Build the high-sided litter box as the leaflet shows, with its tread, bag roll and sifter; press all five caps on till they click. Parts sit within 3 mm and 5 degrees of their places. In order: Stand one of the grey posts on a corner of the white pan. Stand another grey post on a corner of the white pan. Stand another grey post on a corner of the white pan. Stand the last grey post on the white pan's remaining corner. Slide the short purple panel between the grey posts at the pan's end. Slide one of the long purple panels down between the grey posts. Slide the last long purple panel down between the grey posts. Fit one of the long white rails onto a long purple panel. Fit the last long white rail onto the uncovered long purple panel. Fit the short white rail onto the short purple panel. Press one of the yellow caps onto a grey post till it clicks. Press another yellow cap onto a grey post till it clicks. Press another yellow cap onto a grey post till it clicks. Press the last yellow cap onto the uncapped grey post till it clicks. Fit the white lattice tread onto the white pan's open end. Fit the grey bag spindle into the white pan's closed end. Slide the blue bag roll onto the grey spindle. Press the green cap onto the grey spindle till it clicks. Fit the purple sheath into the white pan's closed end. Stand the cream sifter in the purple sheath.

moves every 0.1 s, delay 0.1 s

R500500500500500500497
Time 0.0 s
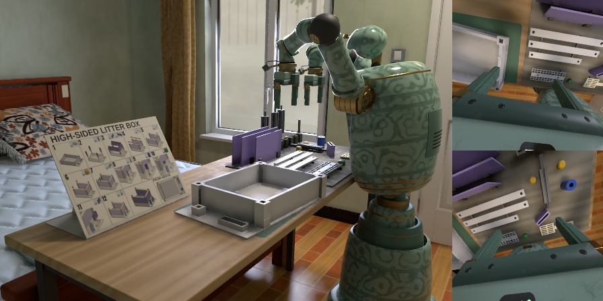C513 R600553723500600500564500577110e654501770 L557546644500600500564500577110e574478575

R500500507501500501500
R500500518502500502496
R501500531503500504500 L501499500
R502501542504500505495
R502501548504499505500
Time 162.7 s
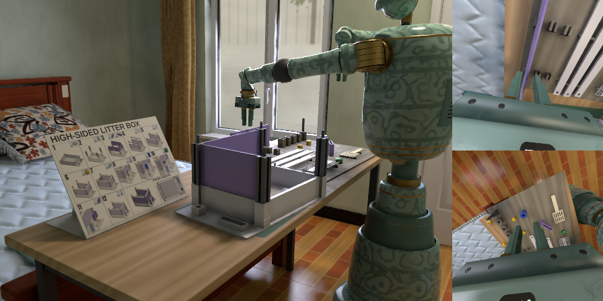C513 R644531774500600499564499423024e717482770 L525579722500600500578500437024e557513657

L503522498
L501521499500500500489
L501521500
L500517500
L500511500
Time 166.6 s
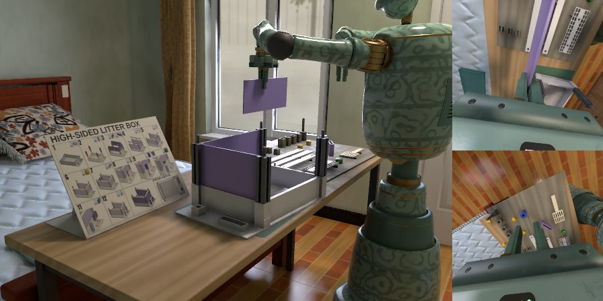C513 R644531774500600499564499423024e717482770 L538531670499600500577501436005e545490601

L513488452
L513488451
L511490452500501499500
L509494452
L508497451
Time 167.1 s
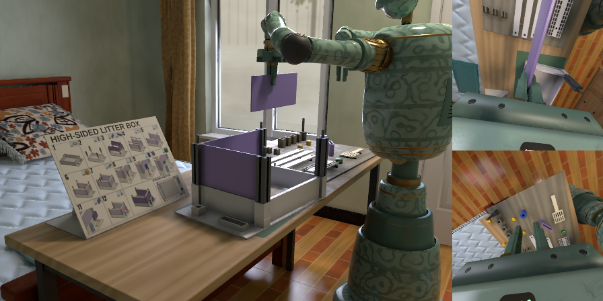C513 R644531774500600499564499423024e717482770 L544525643500600501576501435005e554493577

L507498452
L508499452
L507499451
L507500450
L507500449e546494467
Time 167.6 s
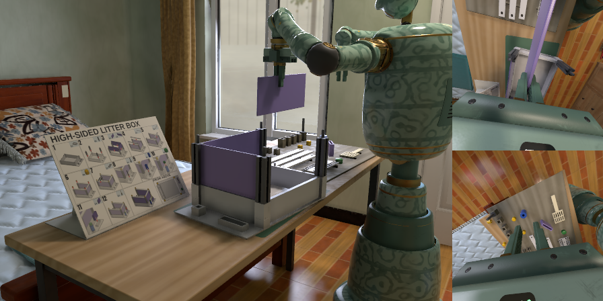C513 R644531774500600499564499423024e717482770 L547525617500600501576501435005e570500557

L506499451e547490471
L506499451e547491476
L506499450e548491480
L506499449500501500500e547490484
L507498449e545490488
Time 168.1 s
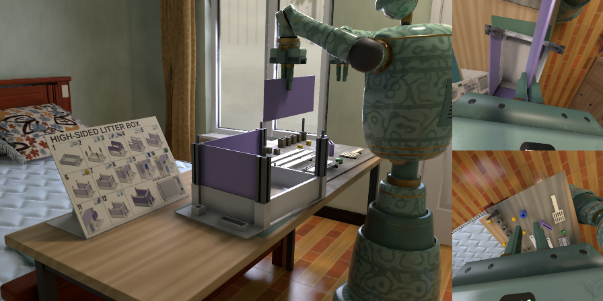C513 R644531774500600499564499423024e717482770 L550526589500600501576500435005e595497542

L507498449e541489492
L506498450e535490496
L504500452e527499498
L503504454e519508498
L498509461499500500500e511508499
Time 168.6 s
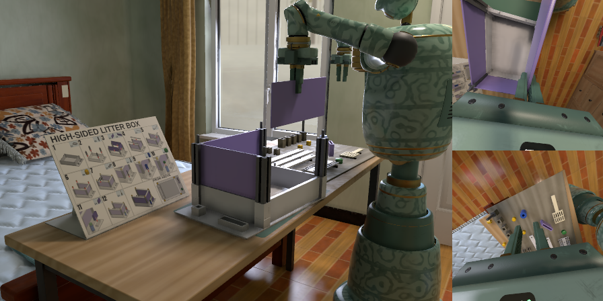C513 R644531774500600499564499423024e717482770 L553526562500600501576500434005e616494538

L493514469e502509500
L491515479
L491512487
L494506494
L498501498
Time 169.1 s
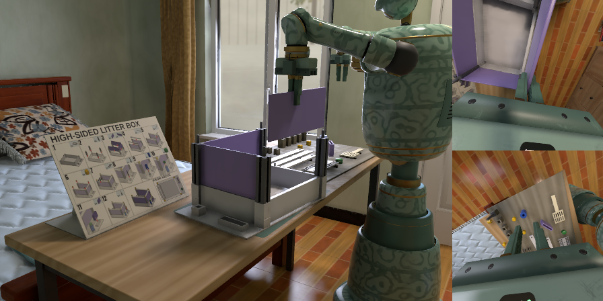C513 R644531774500600499564499423024e717482770 L549532549500600500576500434005e617499538

hold
L501499501
L501500501
L499504500
L498509500
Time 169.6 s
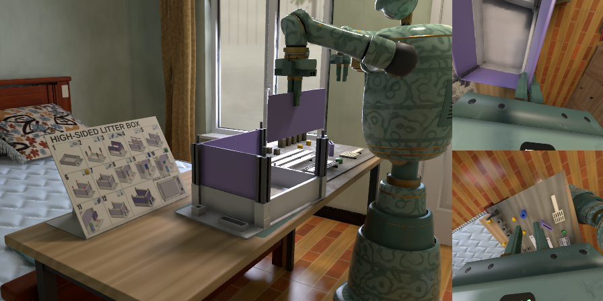C513 R644531774500600499564499423024e717482770 L549533549500600500576500434005e617500538

L498511501
L500511501
L501511501
L501511501
hold
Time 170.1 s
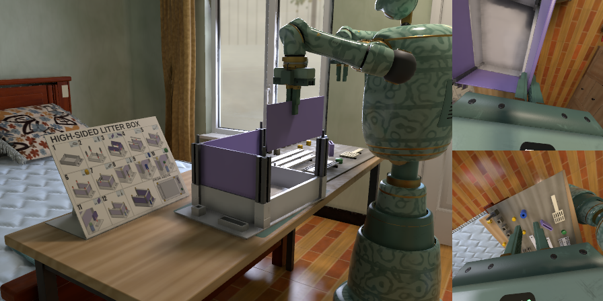C513 R644531774500600499564499423024e717482770 L548540549500600500576500435005e617505538

L500501500
hold
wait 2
L500498499501500500500
L500498498
hold
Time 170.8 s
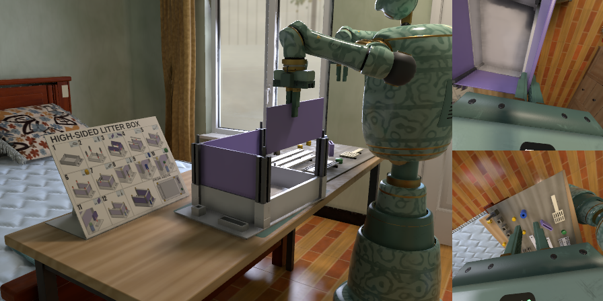C513 R644531774500600499564499423024e717482770 L548541549500600501575500434005e617506538

L500500499
L500501500
L500501500
L500501500e498506501
L500502500e499508501
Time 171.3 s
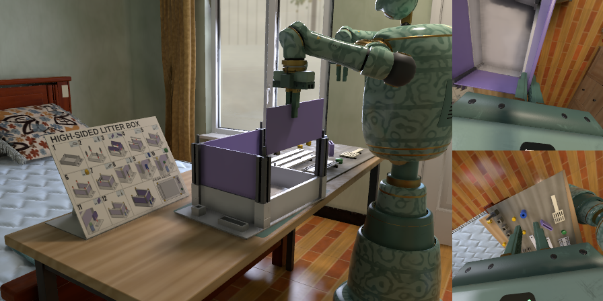C513 R644531774500600499564499423024e717482770 L548541549500600501576500434005e617507538

L500503500e501504500
L501503499
L501504499
L500505500
L499505500
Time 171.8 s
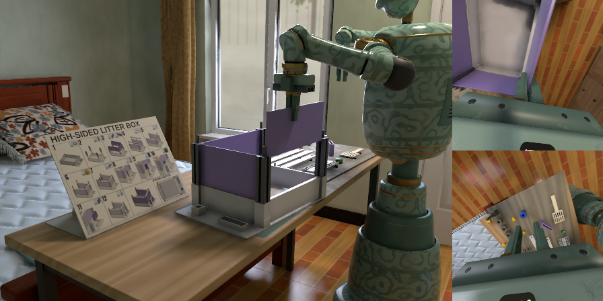C513 R645531774500600499564499423024e717482770 L548543548500600501576500434005e617509538

L500505500
L501505500
L500505501
L500505501
L500505500
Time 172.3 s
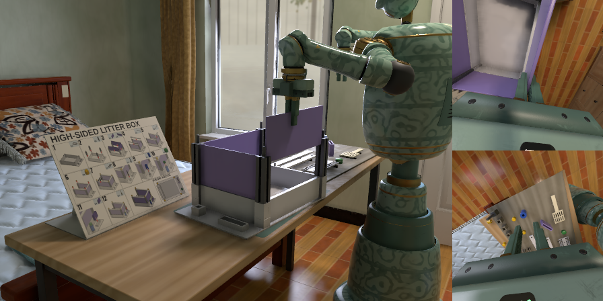C513 R644531774500600499564499423024e717482770 L548547549500600501576500434005e617512539

L500504500
L501504500
L501504501
L500505501
L500505500
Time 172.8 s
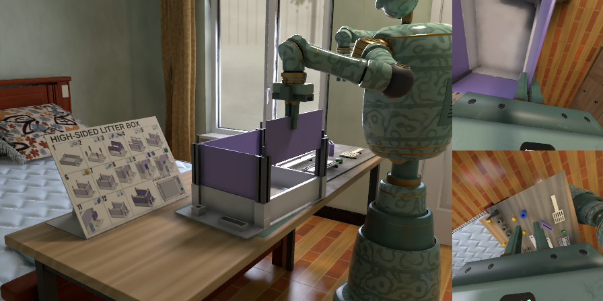C513 R644531774500600499564499423024e717482770 L548550549500600501576500434005e617514539

L500505500
L501505500
L501505499
L500505500e500510502
L500505500e500509502
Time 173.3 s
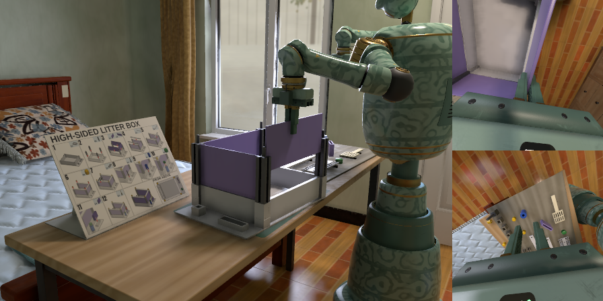C513 R644531774500600499564499423024e717482770 L548554549500600501576500434005e617517540

L500504500
L500504500
L501505500
L500504500
L500504500
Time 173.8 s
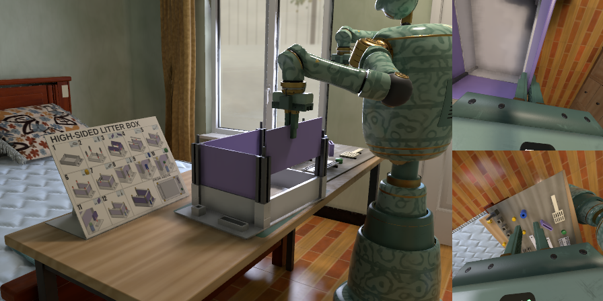C513 R644531774500600499564499423024e717482770 L548557549500600501576500435005e617521541

L501504500
L501504500
L500505500
L500505500
L500505500
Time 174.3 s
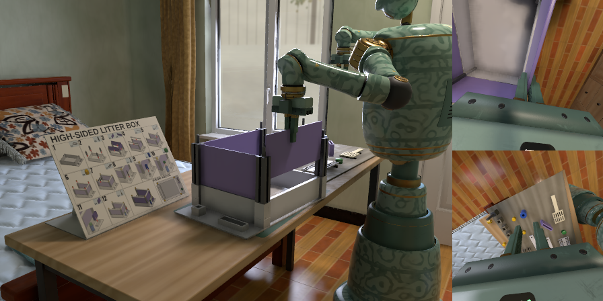C513 R644531774500600499564499423024e717482770 L548560549500600501575500434005e617523541

L501505500
L501504500
L500504500
L500505500
L501505500
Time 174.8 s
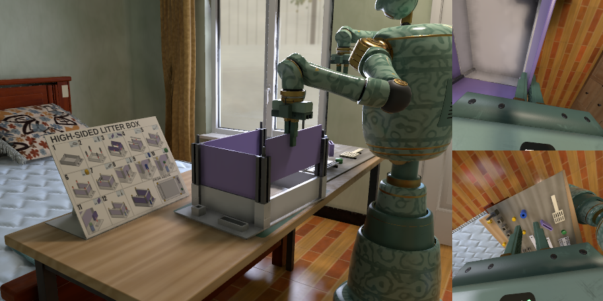C513 R644531774500600499564499423024e717482770 L548563549500600501576500434005e618525542

L501504500
L500504499
L500505499
L500505499
L500505499
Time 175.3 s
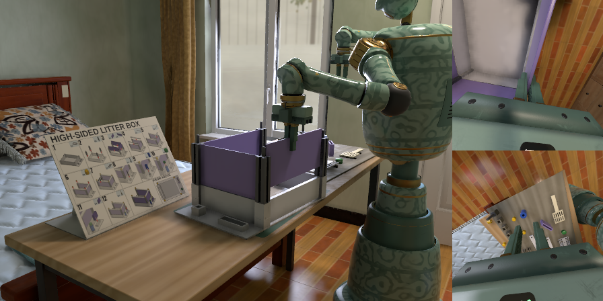C513 R644531774500600499564499423024e717482770 L548566548500600501576500434005e618528543

L500505500e502498499
L500505500e504493497
L500504499e503493497
L500504499e503495498
L500504499e503497499
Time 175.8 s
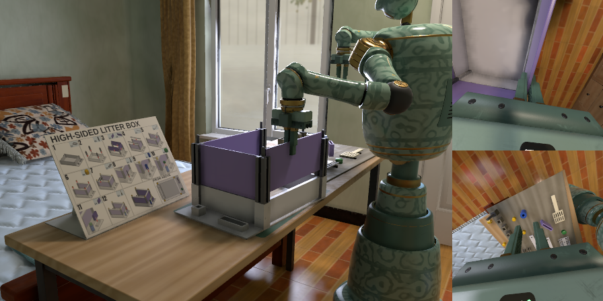C513 R644531774500600499564499423024e717482770 L548569548500600501575500434005e619526543

L500504499e503497499
L501505499e503495498
L501505499499500501500e503494498
L500505500e502496498
L500505499e501498499
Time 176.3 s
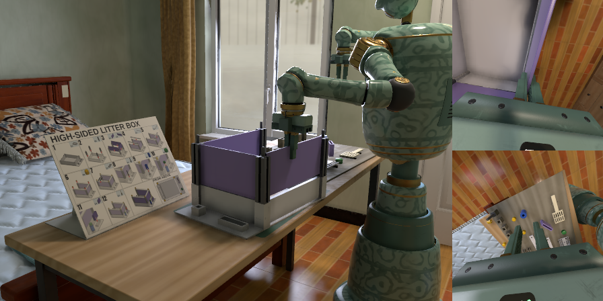C513 R644531774500600499564499423024e717482770 L548572548500600501575500434005e620524542

L500505500500500500500e501499500
L500504500e500499500
L500505500
L500499500
hold
